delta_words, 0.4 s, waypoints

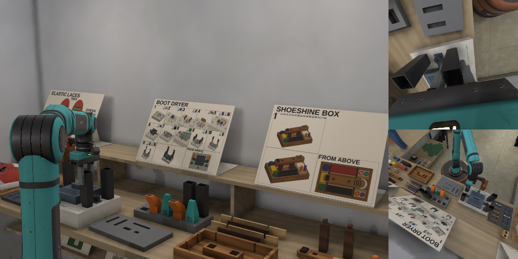R -418 514 1592, -1 100 0, -56 -1 -83, 33. Camera 1461, 0 19 98, 100 0 0

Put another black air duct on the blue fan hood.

R down 6 tipaway 0 close 33
